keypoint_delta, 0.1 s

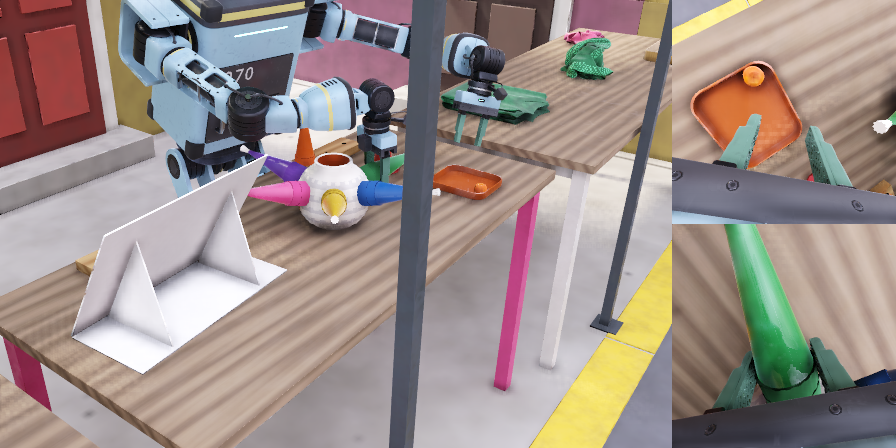R 107 701 1618, 4 100 3, 51 0 -86, 56. L 352 651 1738, -19 95 -24, -95 -24 -19, 50. Base. Camera 797, 0 46 89, 100 0 0

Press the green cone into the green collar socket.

R499501498505501490493501510 L502513487508508513512497495 B500500500
